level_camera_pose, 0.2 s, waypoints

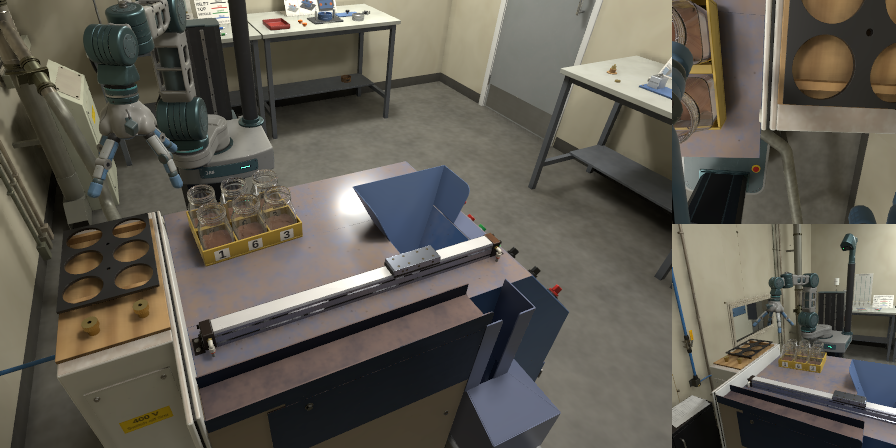R -421 498 806, -3 99 -12, -95 0 30, 160, tips 0 -93 158, 124 0 138, 0 93 158, -124 0 138. Base. Camera 696, 1 62 79, 100 -1 0
R395625451497599488405500530160t500500500i500500500m500500500r500500500 B500500500

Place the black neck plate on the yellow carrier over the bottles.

R395625452 B544501520
